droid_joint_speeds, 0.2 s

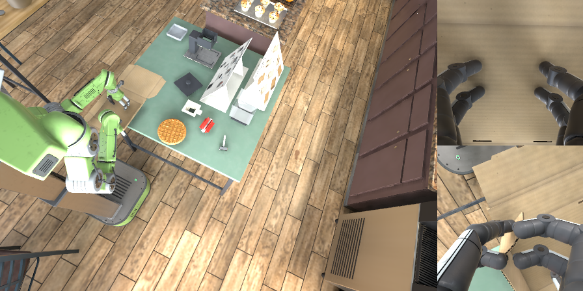R joints -25 -43 39 115 147 126 92, 286 -47 800, 7 25 -97, 29 92 26, 0, tips 0 0 146, 18 11 108, -18 11 108, -18 -11 108. L joints -20 -9 49 65 132 132 -117, 466 53 778, 0 0 -100, 1 -100 0, 67, tips 18 41 147, 18 -41 146, -18 -41 146, -18 40 147. Torso joints 673. Base. Camera -22 -723 2064, 38 7 -92, 43 -89 11

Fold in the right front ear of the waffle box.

[-0.16, 0.13, -0.07, -0.02, -0.06, -0.06, 0.54, 1.00, 0.000, 0.000, 0.000, 0.000, 0.000, 0.000, 0.000, 0.000, 0.000, 0.000, 0.000, 0.000, 0.00, 0.00, 0.00, 0.00, 0.00, 0.00, 0.00, 0.49, 0.000, 0.000, 0.000, 0.000, 0.000, 0.000, 0.000, 0.000, 0.000, 0.000, 0.005, 0.000, 0.000, 0.000, 0.000, 0.00]
